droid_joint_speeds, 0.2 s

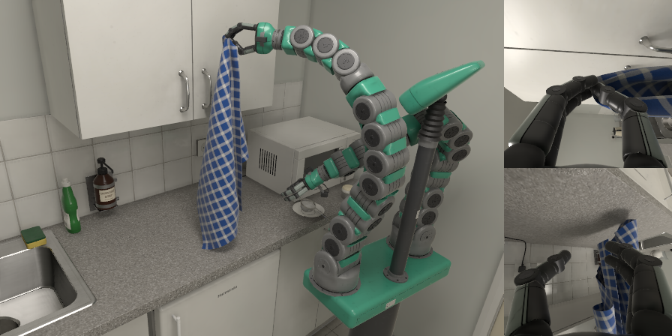R joints -75 -2 -11 33 -29 5 -24, 298 261 203, 58 51 -63, -64 76 3, 50, tips 0 -34 146, 12 33 147, -12 33 147. L joints 6 -8 5 18 -46 16 26, 406 466 760, 82 58 0, 0 -1 -100, 0, tips 0 13 144, 12 6 144, -12 0 146. Camera -706 1106 870, 76 -51 -40, -54 -84 5

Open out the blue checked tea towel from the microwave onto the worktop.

[0.14, 0.10, 0.00, -0.07, -0.01, -0.02, -0.02, 0.60, 0.000, 0.000, 0.000, 0.000, 0.000, 0.000, 0.000, 0.000, 0.000, 0.00, 0.00, 0.00, 0.00, 0.00, 0.00, 0.00, 1.00, 0.000, 0.000, 0.000, 0.000, 0.000, 0.000, 0.000, 0.000, 0.000]
